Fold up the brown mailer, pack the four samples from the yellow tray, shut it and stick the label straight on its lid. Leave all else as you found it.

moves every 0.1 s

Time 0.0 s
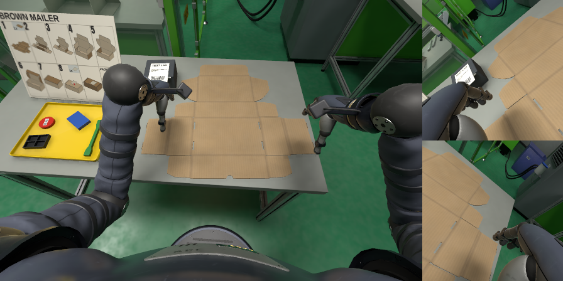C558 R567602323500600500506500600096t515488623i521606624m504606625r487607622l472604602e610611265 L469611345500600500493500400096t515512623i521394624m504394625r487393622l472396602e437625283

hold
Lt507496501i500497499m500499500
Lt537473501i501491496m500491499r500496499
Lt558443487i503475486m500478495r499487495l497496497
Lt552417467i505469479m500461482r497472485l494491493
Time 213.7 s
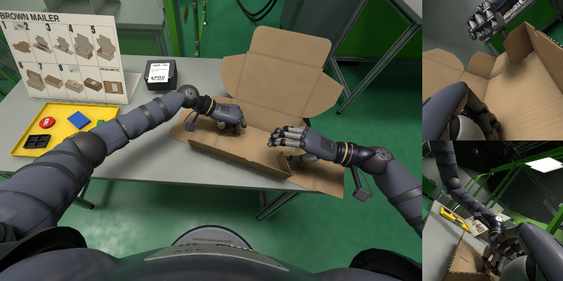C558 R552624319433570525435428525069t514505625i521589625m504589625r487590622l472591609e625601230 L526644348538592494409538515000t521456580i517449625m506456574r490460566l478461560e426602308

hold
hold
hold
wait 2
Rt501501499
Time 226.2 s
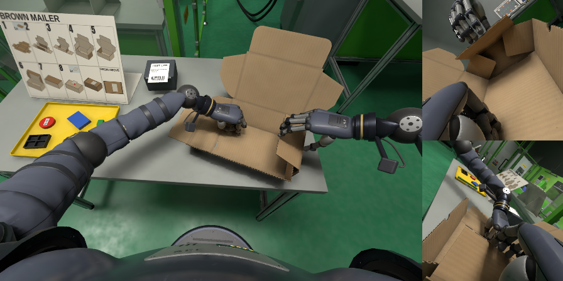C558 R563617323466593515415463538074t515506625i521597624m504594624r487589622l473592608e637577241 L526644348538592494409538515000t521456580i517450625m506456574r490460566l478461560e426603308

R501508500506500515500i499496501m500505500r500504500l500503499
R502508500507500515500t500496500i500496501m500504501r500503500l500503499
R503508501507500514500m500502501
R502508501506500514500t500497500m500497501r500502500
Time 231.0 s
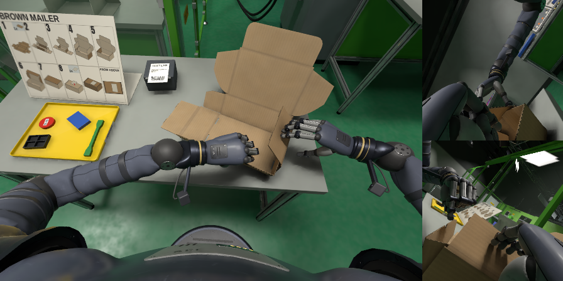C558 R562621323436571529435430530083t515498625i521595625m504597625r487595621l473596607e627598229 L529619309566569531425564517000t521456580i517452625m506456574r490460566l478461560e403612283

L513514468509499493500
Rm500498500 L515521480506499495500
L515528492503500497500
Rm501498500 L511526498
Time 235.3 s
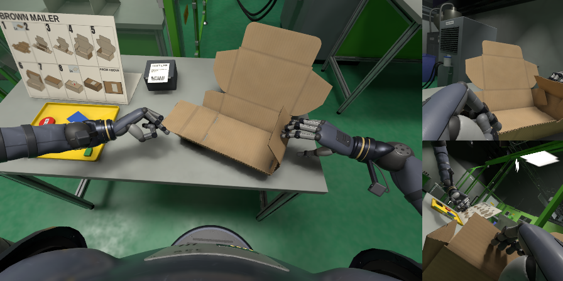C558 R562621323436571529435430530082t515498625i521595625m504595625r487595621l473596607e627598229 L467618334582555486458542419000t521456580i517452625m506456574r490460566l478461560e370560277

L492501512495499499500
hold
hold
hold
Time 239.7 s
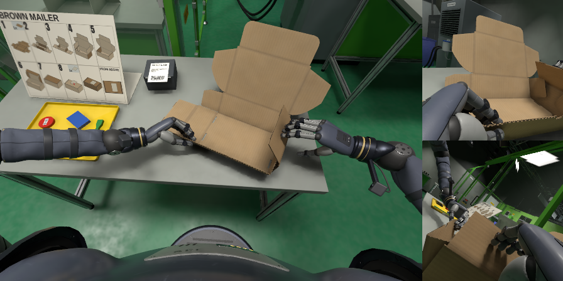C558 R562621323436571529435430530082t515498625i521595625m503595625r487595621l473596607e627597229 L486630333582554480458531415002t515463625i521448626m504445625r488446622l472445609e379571290

L501500506490500505500t500495498i500504499m500503499r500508500l500507500
Rm501500500 L502499507489500506500t501487495i499507498m500506499r500502499
L503499507489500506500t502479491i499511496m500508498r500504498
L503499506489500505500t502477490i499511495r500504498
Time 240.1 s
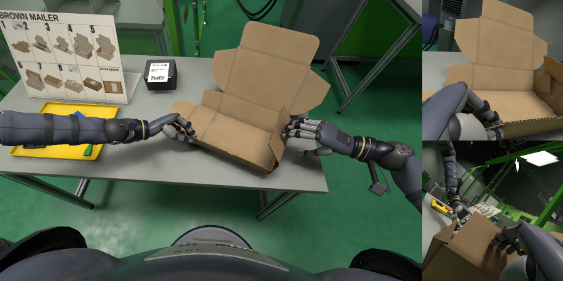C558 R562621323436571529435430530082t515498625i521595625m504595625r487595621l473596607e627597229 L487630336577557471457514411000t516462624i521449626m504448625r487448622l472450610e382564296

L503500506489500505500t502477490i499511495m501506497r500503499l501502499
L503500506489500506500
L503500505490500506500t501478491r501503499
L502500504492500504500
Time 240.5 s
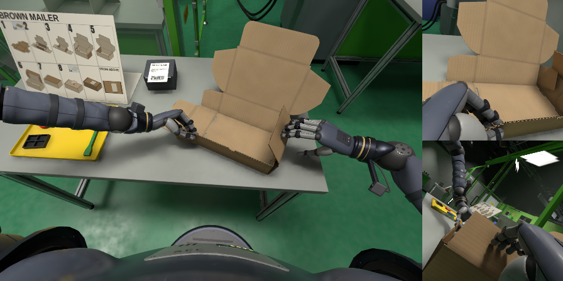C558 R562621323436571529435430530082t515498625i521595625m504595625r487595621l473596607e627597229 L488630338573557463456497410000t516462624i521449625m505448625r487449622l472451609e388553304

L501500502494500503500
L501500501
hold
Rm499500500
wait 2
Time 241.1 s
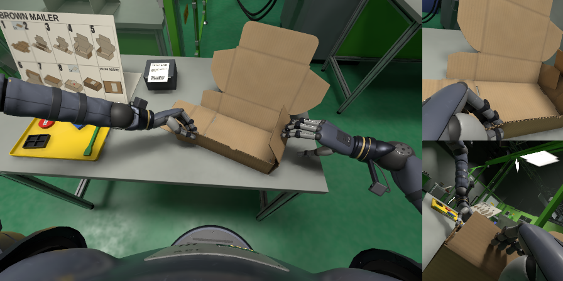C558 R562621323436571529435430530082t515498625i521595625m504595625r487595621l473596607e627597229 L488630338572557460456493410000t516462624i521449625m505448625r488449622l472451609e391550306

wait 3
Lr501504498
hold
hold
Rm501500500
hold
hold
Lt500486496i499507498m500503499r500502499l501500500
Lt500498500i500501500m500501500r500501500l500500501
Lt500501500i500499500m500499500r500499500l500499500
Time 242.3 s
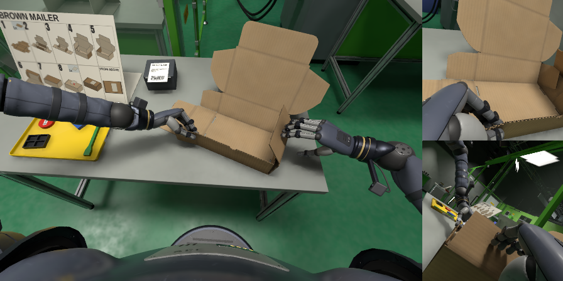C558 R562621323436571529435430530082t515498625i521595625m504595625r487595621l473596607e627597229 L488630338572557460456493410000t516463625i521449626m505448625r488449622l472451609e391549306

Lt500502500i500494501m500497500r500497500
Lt500502499i500492501m500496500r500496500l500497500
Lt500504499i501487501m500492500r500492500l500492500
Lt500511499i500486499m500488500r500487500l500480500
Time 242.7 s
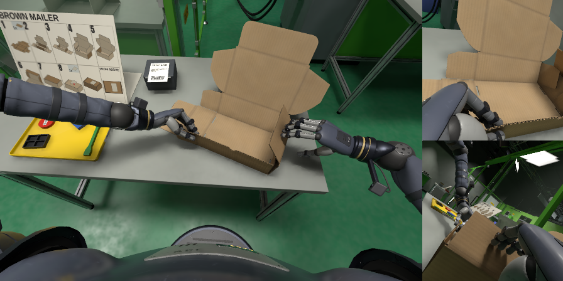C558 R562621323436571529435430530082t515498625i521595625m504595625r487595621l473596607e627597229 L488630338572557460456493410007t516467625i521445627m505444625r488444622l472448609e391550306

Rm499500500 Lt500509499i500487499m500489500l500484500
Lt500504500i500492499r500492500
Li500497500l500496500
Lt500503500i500495499m499495500r500494500l500494500
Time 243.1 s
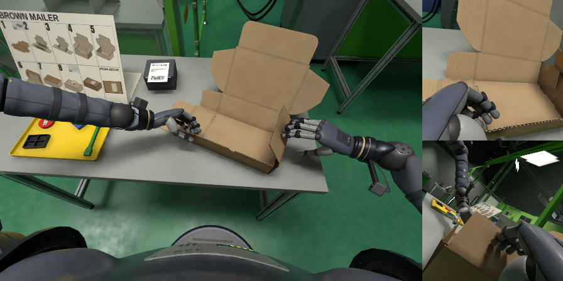C558 R562621323436571529435430530082t515498625i521595625m504595625r487595621l473596607e627597229 L488630338572557460456493410026t516474624i521433626m505433625r488433622l472432609e391550306

Lt499512500i500488500m499487500r500489500l500487500
Li500488500r500489500
Lm500492500r500492500
Lt500503500
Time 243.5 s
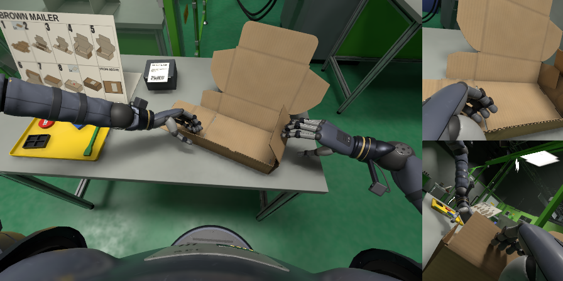C558 R562621323436571529435430530082t515498625i521595625m504595625r487595621l473596607e627597229 L488630338572557460456493410049t514485624i521421625m504421625r488422622l472419610e391550306

hold
Rm501500500
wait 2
L494496501503500498500t500501500i500499500m500499500r500499500l500499500
L488492501507500496500t500502500i500497500m500497500r500497500l500497500e484508485
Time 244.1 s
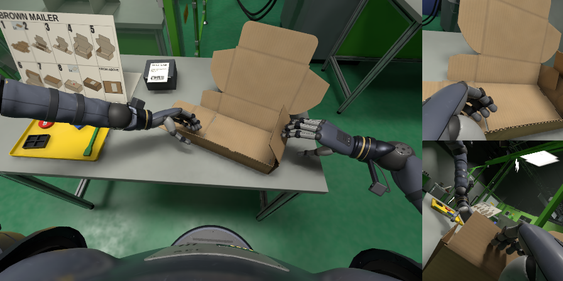C558 R562621323436571529435430530082t515498625i521595625m505595625r487595621l473596607e627597229 L486629338573557462456496410051t515486624i521420625m504421625r488420622l472418610e389550305

L479487503510500495500e476509476
L471482505511500494500
L468478507508500496500e479496474
Rm499500501 L471477510i500501500e486488481
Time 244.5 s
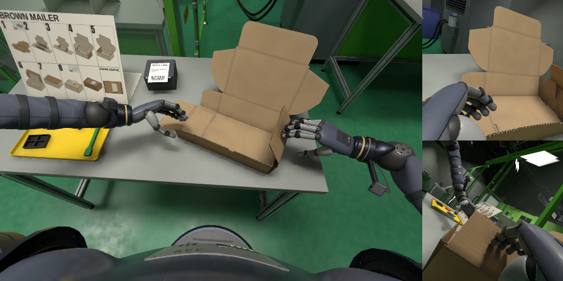C558 R562621323436571529435430530082t515498625i521595625m505595625r487595621l473596607e627598229 L475621341576557470457511411055t515488624i521418625m504418625r488418622l472416609e380551294

L481483518497500502500e499486497
Re503498501 L494490526492500503500m500501500r500501500l500501500e511486514
L508495533490501504500e522488527
L517497537490501505500t500499500m501500500e530490534
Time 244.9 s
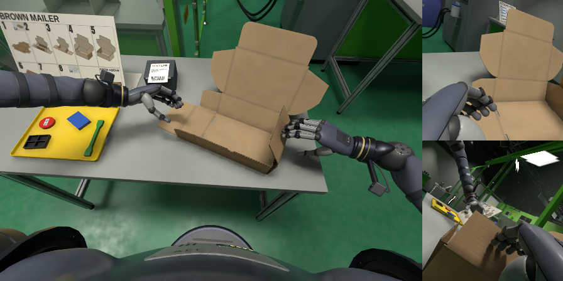C558 R562621323436571529435430530082t515498625i521595625m504595626r487595621l473596607e628597229 L473617353573557463456499410054t515488624i521419625m504419625r488418622l472417610e383546298

Rm500500499 L519501537490500505500m500501500e532496532
L518500537491499505500i500501500
L517500536491499505500
L517500537491500505500r500501500l500501500
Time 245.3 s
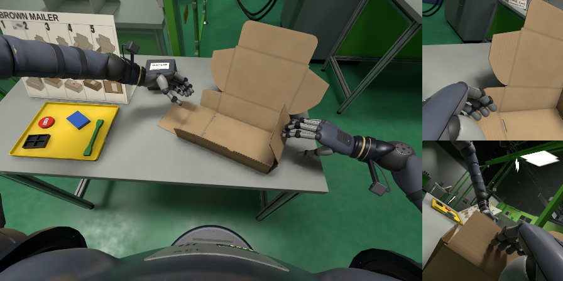C558 R562621323436571529435430530081t515498625i521595625m504595625r487595621l473596607e628596229 L481616369569556455456482412053t515487624i521420625m504419625r488419622l472417610e399542312

L515502538491500505500
L514503539491499504500t500499500
L514505539492499504500m500501500
L514505537492500504500m500501500e546531518
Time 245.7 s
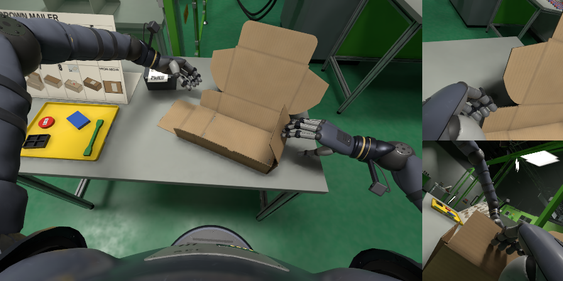C558 R562621323436572529435430530082t515498625i521595625m504595625r487595621l473596607e628596229 L487618386565554447458468415052t515486624i521420625m504420625r488419622l473418610e420546323

L512505530493500504500i500501500
Rm501501500 L509506523494499504500
L507506516495499503500
L506503510497499501500
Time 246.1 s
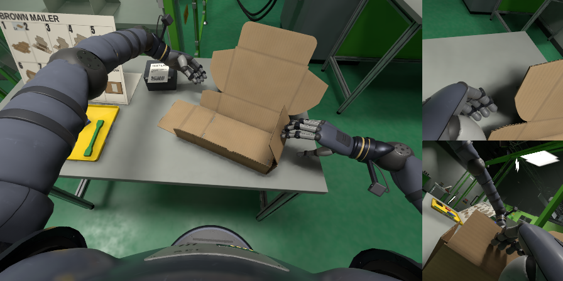C558 R562621323436571529435430530082t515498625i521595625m504595625r487595621l473596607e627597229 L491621394563552442460458419051t515486624i521420625m504420625r488419622l473418610e440563327

Rm500500501
hold
L499499500
hold
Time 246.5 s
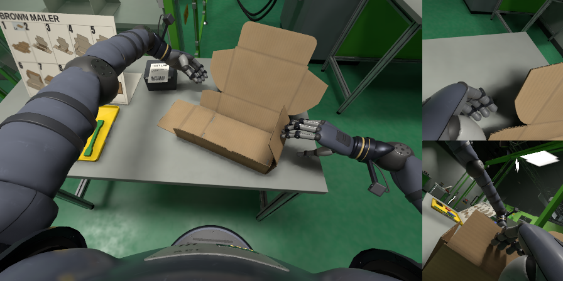C558 R562621323436571529435430530082t515498625i521595625m504595626r487595621l473596607e628597229 L492621395563551442460458419051t515486624i521420625m504420625r488419622l473418610e444567326

L500499501
hold
hold
L504504497499500499500t500495500i500505500m500505500r500505499l500504500
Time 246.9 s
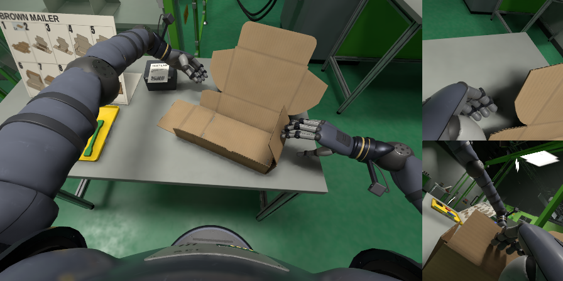C558 R562621323436571529435430530082t515498625i521595625m504595626r487595621l473596607e628597229 L492621395564551442460458419051t515486624i521421625m504420625r488419622l473418610e444567326

Rm499500499 L504505497
L501503498499499500500r500505500
L500500500t500497500m500501500l500502500
Lt501490498i500505499m500502499l500502500
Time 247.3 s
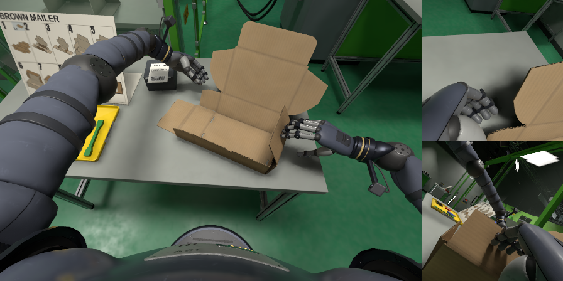C558 R562621323436571529435430530082t515498625i521595625m503595625r487595621l473596607e628597229 L493622394564550442461457419041t515481624i521425625m504425625r488425622l473422609e443566326

Lt500498500i500502500m500501500
Lt500498500i500503500m500504500r500504500l500503500
L500502499501500498500t500500501i500500501m500500501l500504500
L500504499501500497500t500502500i500499500m500501500r500501500l500501500
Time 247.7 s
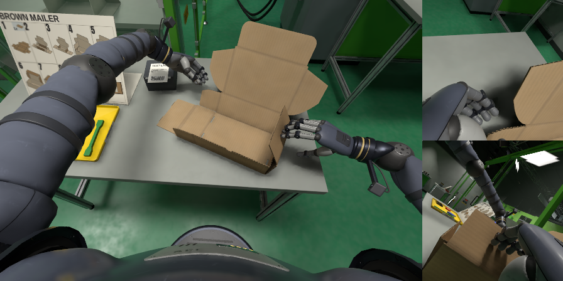C558 R562621323436571529435430530082t515498625i521595625m503595625r487595621l473596607e627597229 L493622394565550442460458419035t515478624i521428625m504428625r488428622l473425609e443566326

Rm501500501 L501506498501499495500t500502500i500499500m500499500
L503508496502498493500t500504500i500497500m500498500r500496500l500496500
L504509495503498492500
L506509493502498492500l500498500
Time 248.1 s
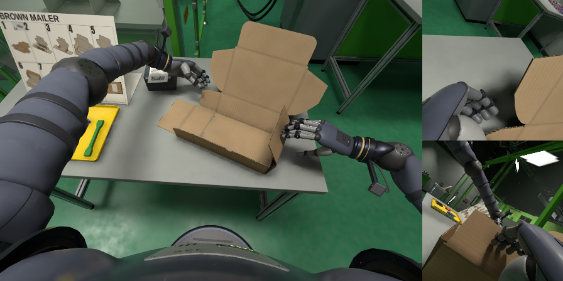C558 R562621323436571529435430530082t515498625i521595625m504595626r487595621l473596607e628597229 L495626392571544445458465416040t515481624i521426626m504426625r488425622l473422610e438567326

L510510491501498493500
L512510490501498495500t500497500i500504500m500503500r500504500l500503500
L517510487t500494500m500502500l500504500
L520510485499500500500t500497500m500503500l500501500
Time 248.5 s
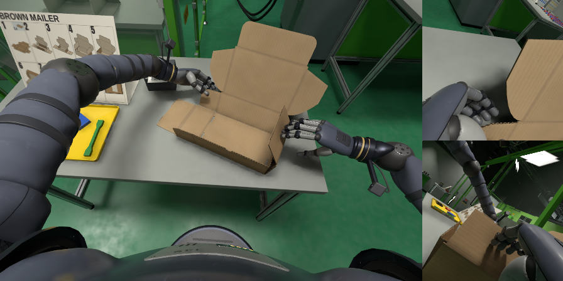C558 R562621323436571529435430530082t515498625i521595625m504595626r487595621l473596607e628597229 L502630387575540447457468415034t515477624i521429626m504427625r488428622l473425609e434567325

Rm500500499 L519508487t500497500i500502500r500503500l500504500
L514506491t501490498i500506499m500504499
L507503496t500498500i500502500m500501500
Lt500491498i500506498m500503499
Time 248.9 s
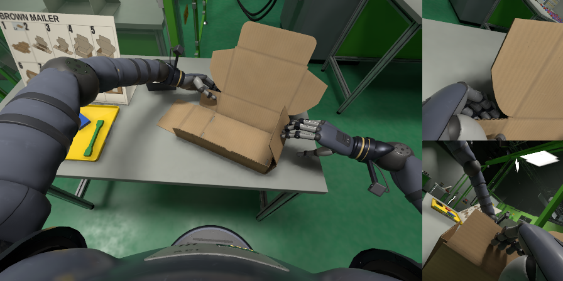C558 R562621323436571529435430530082t515498625i521595625m504595625r487595621l473596607e627597229 L506632384575540447457467416025t516472623i521433625m504430625r488430622l473428609e434566326

L500500499499500500500t499505501i500498500m500500501
L500500499
Rm499501501 L500500500
hold
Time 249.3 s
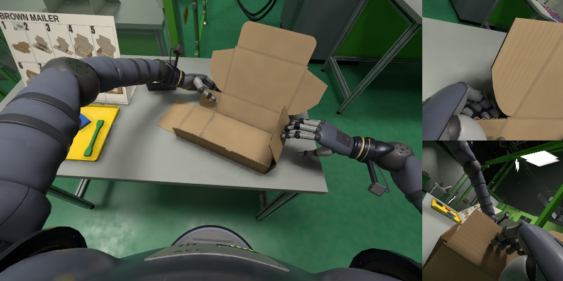C558 R562621323436571529435430530082t515498625i521595625m504595625r487595621l473596607e628597229 L507632384575540446457467416030t515475624i521431625m504430626r488430622l473428609e434567326

Lt500496500i500503500m500505499r500505500l500504500
L499500499501500500500m500506499l500505500
L499499499i500504500r500506500
L499498499t500496500i500504500m500505500r500506500l500505500
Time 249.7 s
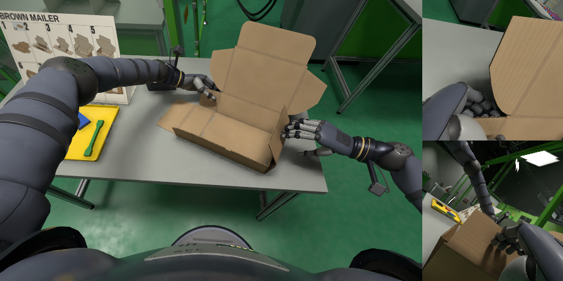C558 R562621323436571529435430530082t515498625i521595625m503596626r487595621l473596607e628597229 L506632383575540447457467416021t515471624i521435625m504436625r488436622l473433610e433566325

Rm500499500 L499499499t500497500i500504500m500504500r500506500l500505500
L499500499t500497500i500504500m500504500r500506500l500506500
L499500499t500497500i500504500m500504500r500506500l500506500
L499500499t500496500i500504500m500504500r500506500l500506500
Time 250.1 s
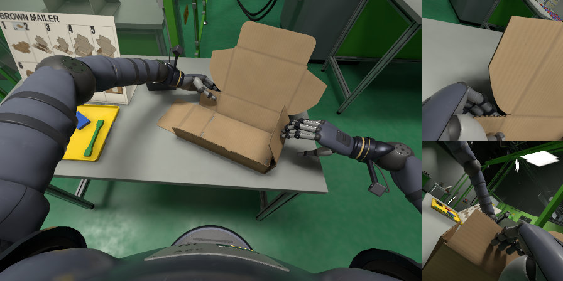C558 R562621323436571529435430530082t515498625i521595625m503595626r487595621l473596607e628597229 L506632383575540447457467416013t515468624i521439625m504441625r488443622l473440610e433566325

Rm501500499 Lt500496500i500504500m500504500r500506500l500506500
Lt500496500i500499500m500504500r500505500l500506500
Lt500496500m500504500
Lt500496500m500504500
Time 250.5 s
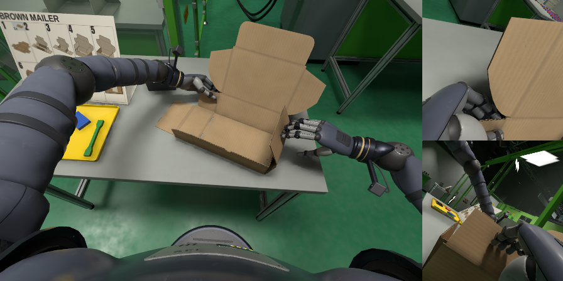C558 R562621323436571529435430530082t515498625i521595625m504595625r487595621l473596607e628597229 L506632383575540447457467416006t515463624i521439625m504446625r488449622l473446610e432565325

Lt500496500m500505500r500501499
Rm500500501 Lt500496500
Lt500498500m500501500r500499500
Lt501487495i500507498m500503498
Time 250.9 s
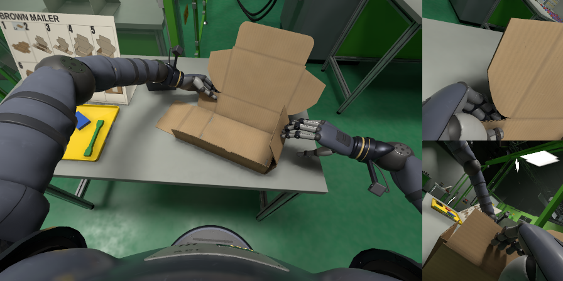C558 R562621323436571529435430530082t515498625i521595625m504595625r487595621l473596607e628597229 L506632383575540447457467416003t515461625i521439625m504447626r488449622l473447610e432565325

Lt503474487i499514495m501507495r500499500
Rm499500500 Lt505464479i499519492m501511493
Lt504468481m501513493
Lt504470483m501514493r501506497
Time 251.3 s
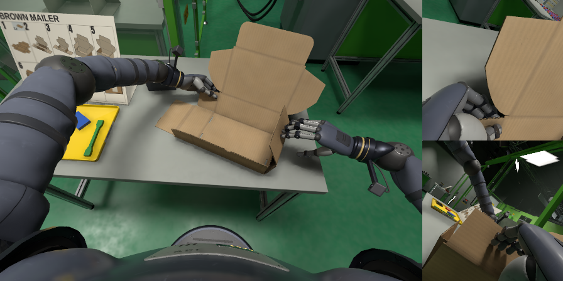C558 R562621323436571529435430530082t515498625i521595625m504595625r487595621l473596607e628597229 L506632383575540447457467416000t516456623i521443624m503446625r488448622l473447610e432565325

Lt504469481i499518492m502515492
L499499499503499498500t504467480
L499499499507499496500r500504498
L498499499510499495500i500519492
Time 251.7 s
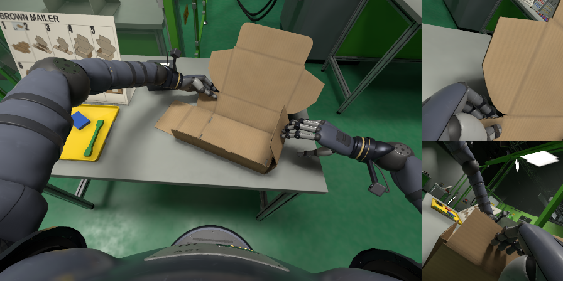C558 R562621323436571529435430530082t515498625i521595625m504595625r487595621l473596607e628597229 L506632383577541450457475413000t516456623i519442624m501448625r488451620l473447610e430566325

Rm500501500 L498499498511500495500i501520491r500502499
L499499497512500494500r500501500
Rm501501500 L499499496512500494500
L498498495511500495500i504521490r501502500
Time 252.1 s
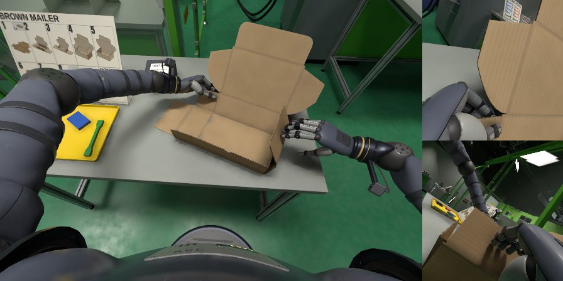C558 R562621323436571529435430530082t515498625i521595625m504595625r487595621l473596607e628597229 L505632382580543458456495410000t515455622i516442624m501449624r488452620l473447610e423570322

L498497495511500495500
L498498495510500495500
L498499495508500495500t503467481i503522490
L498499495507500496500
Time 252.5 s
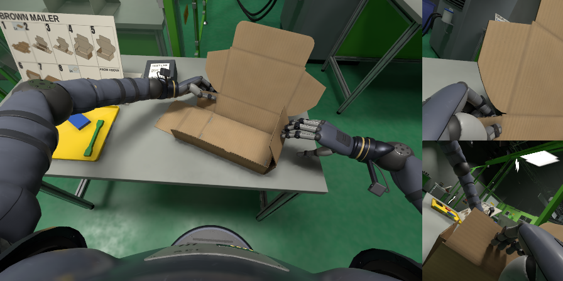C558 R562621323436571529435430530082t515498625i521595625m505595625r487595621l473596607e628597229 L505631380583542464456511411000t516455622i518442624m502449624r489453620l473447610e418574319

L498499495506500497500
L499499496504500498500
Rm499500500 Lt501468481
hold
L500500500
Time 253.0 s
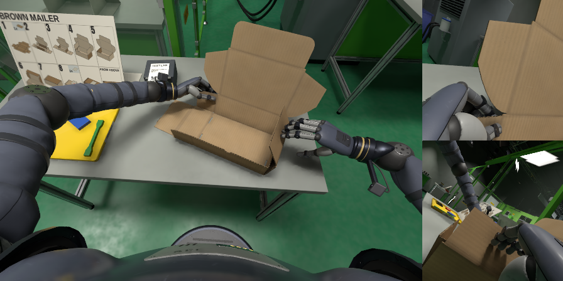C558 R562621323436571529435430530082t515498625i521595625m504595625r487595621l473596607e628597229 L504630379584542466457516411000t516455623i518442625m502449624r489453620l473447610e415576318

hold
L500502500
L500504500
L500506499
L500507499502500499500t500469481i502523489m504513493
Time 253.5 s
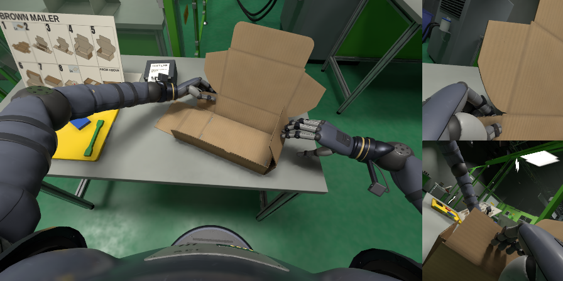C558 R562621323436571529435430530082t515498625i521595625m504595625r487595621l473596607e628597229 L504631379584542466457516411000t516455623i518441625m502449624r489453620l473447610e416577318

L499506498503500499500
L498506496503500499500
L498505495504500499500t498470482i501525488
L498505494504501498500
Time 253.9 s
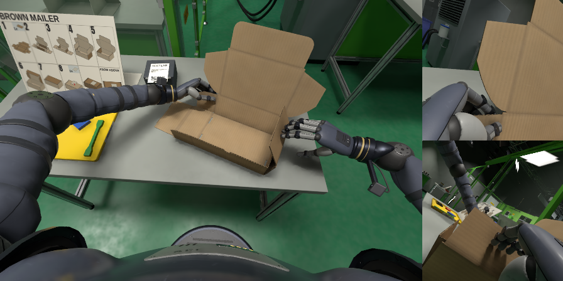C558 R562621323436571529435430530082t515498625i521595625m504595625r487595621l473596607e627597229 L504631379586541469457522412000t517454622i519440625m501449625r489453620l473447610e415580317

Rm501499500 L498506494504501498500t497471483m504514492
L498506494504500499500
L498506494503500499500t495471483i498524489r500501499
L498506493502500500500
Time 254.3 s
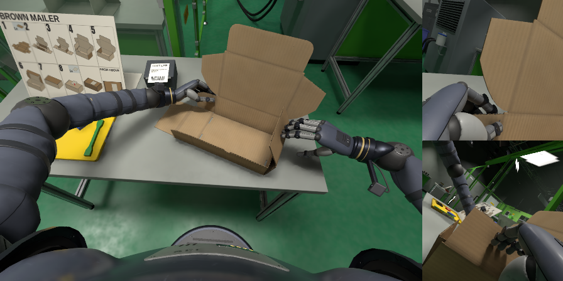C558 R562621323436571529435430530081t515498625i521595625m504595625r487595621l473596607e628597229 L503631377587540471458529414000t519454622i522441625m503449625r489453620l473447610e413582315

L498506493502500500500
L498507493t494472483r500503498
L498508494501501500500
Rm499501500 L498508494
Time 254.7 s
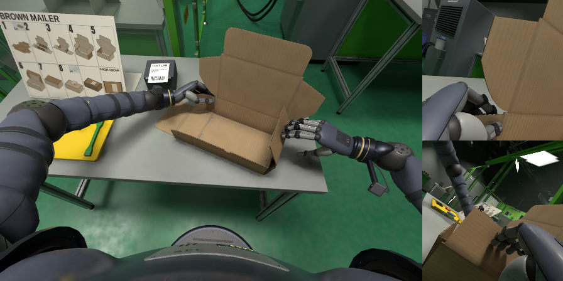C558 R562621323436571529435430530081t515498625i521595625m505594625r487595621l473596607e628597229 L502631376588540472459532415000t518454622i521441625m503448625r488453620l473447610e411583314

Lt493472483i499524488
L499507497
hold
hold
hold
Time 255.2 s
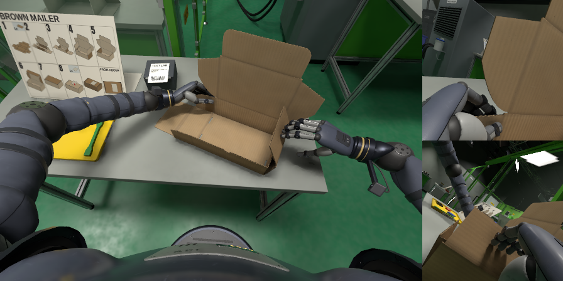C558 R562621323436571529435430530082t515498625i521595625m504595625r487595621l473596607e627597230 L502631375588539472458533415000t517454622i520441625m503448625r488453620l473447610e411583313

R496496502500501501500
R492492503501502502500t500498500i500502500m500503500r500503500l500502499
R490491503501501502500m500504500
R490493504
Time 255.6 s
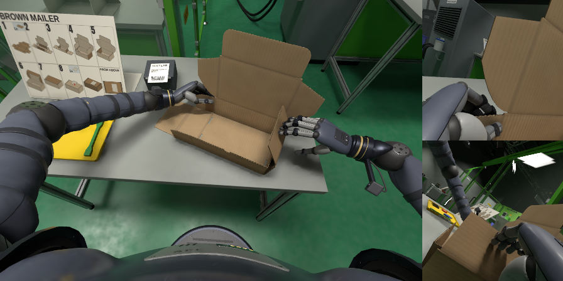C558 R560619324435570530437428530085t515497625i521597625m504597625r487597621l473596606e627598230 L502631375588539472458533415000t517454622i520441625m503448625r488453620l473447610e411583313

R489496505500500501500m501503500
R488499506
R488501507500500499500
R489503508499500498500t500498500i500502500m500502500r500502500l499503499
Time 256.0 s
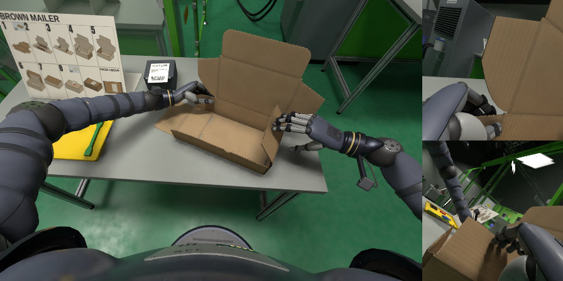C558 R555618326435570530437428530087t515496625i521597625m505599625r487598621l473596606e626599233 L502631375588539472458533415000t517454622i520441624m503448625r488453620l473447610e411583313

R489505507498500497500
R489506506498500495500
R490506504497500493500e507490513
R492507504496500492500
